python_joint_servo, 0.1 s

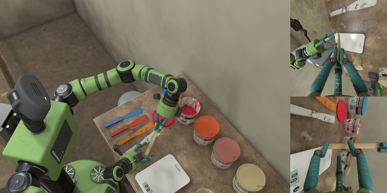R joints 95 34 -101 121 -132 31 -71, 469 86 135, 39 76 -53, -24 63 74, 57. L joints 100 36 -77 66 122 -106 14, 511 158 236, -23 -45 -86, 39 77 -51, 7. Torso joints 706. Camera 596 -404 1295, -14 56 -82, 98 22 -2
right.servo_j([1.652, 0.598, -1.763, 2.112, -2.299, 0.547, -1.238])
right.gripper.move(0.057)
left.servo_j([1.750, 0.630, -1.352, 1.149, 2.126, -1.848, 0.238])
left.gripper.move(0.007)
torso.move(0.706)

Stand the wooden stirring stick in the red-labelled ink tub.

right.servo_j([1.703, 0.676, -1.770, 2.189, -2.247, 0.545, -1.259])
right.gripper.move(0.059)
left.servo_j([1.894, 0.570, -1.426, 0.978, 2.035, -1.976, 0.069])
left.gripper.move(0.000)
